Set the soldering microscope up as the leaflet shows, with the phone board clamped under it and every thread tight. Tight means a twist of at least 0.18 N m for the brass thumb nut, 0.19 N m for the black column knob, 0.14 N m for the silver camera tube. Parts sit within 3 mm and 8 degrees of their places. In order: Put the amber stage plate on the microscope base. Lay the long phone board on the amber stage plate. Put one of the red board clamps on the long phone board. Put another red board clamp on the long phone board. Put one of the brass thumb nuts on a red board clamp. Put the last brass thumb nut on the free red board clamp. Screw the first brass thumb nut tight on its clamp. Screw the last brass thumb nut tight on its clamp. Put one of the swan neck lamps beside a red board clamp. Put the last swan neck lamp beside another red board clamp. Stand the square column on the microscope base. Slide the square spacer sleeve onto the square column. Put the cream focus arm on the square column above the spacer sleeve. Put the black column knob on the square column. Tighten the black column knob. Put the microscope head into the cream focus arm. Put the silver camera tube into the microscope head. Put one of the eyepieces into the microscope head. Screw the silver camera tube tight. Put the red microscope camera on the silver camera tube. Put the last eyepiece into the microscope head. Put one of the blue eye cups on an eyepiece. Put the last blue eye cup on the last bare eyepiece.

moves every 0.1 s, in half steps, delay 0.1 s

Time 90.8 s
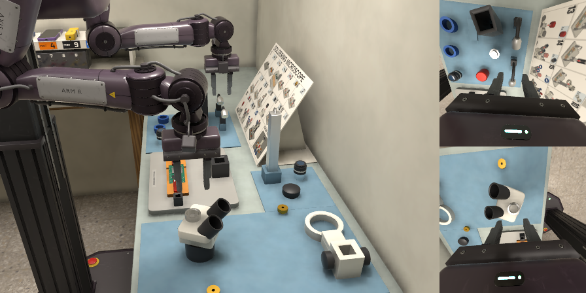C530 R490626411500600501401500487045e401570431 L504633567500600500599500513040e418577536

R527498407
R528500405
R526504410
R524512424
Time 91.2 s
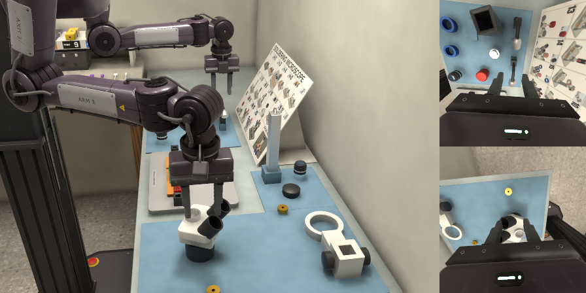C530 R496627391500600501401500487045e414575433 L504633567500600500599500513040e418577536

R519526439
R513546462
R506562484
R501570497
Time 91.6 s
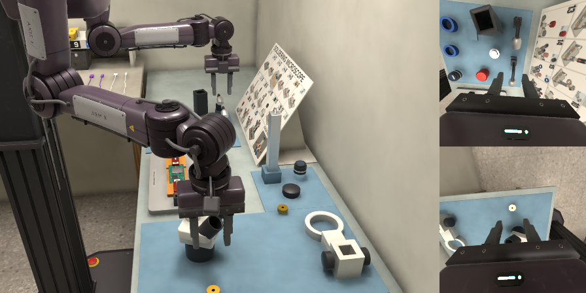C530 R498637384500600501401500487045e421576431 L504633567500600500599500513040e418577536

R498572501
R499572503
R499570503
R498560501e514500496
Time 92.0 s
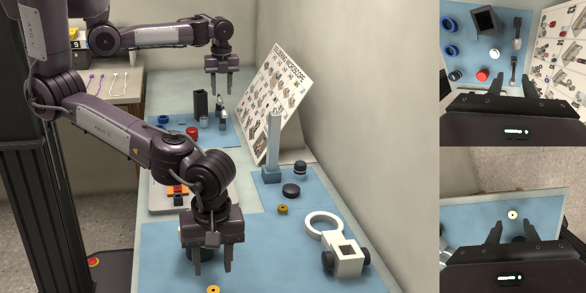C530 R498653384500600501401500487045e423576428 L504633567500600500599500513040e418577536

R500546500
R498532501
R497518499
R497508502
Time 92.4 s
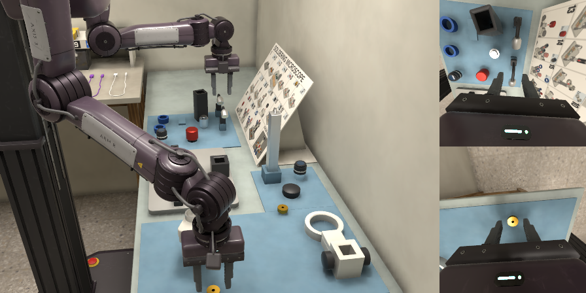C530 R498662384500600501401500487045e425576428 L504633567500600500599500513040e418577536

hold
hold
hold
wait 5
R499506503500500500490
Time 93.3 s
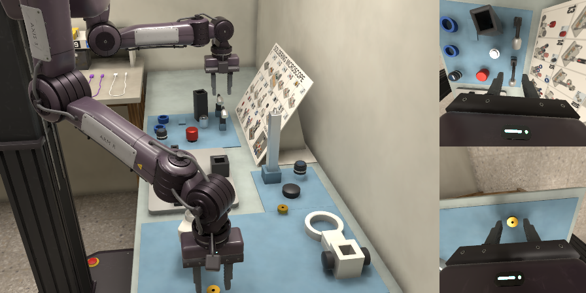C530 R498662384500600501401500487045e425576428 L504633567500600500599500513040e418577536

R499516503
R501520502
R501516502
R498508501
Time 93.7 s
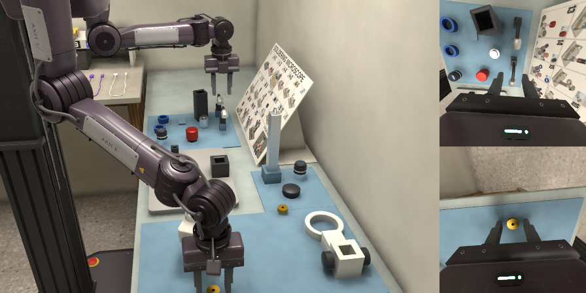C530 R498666385500600501401500487035e426577427 L504633567500600500599500513040e418577536

R498502501
hold
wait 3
R497498499500500500476
hold
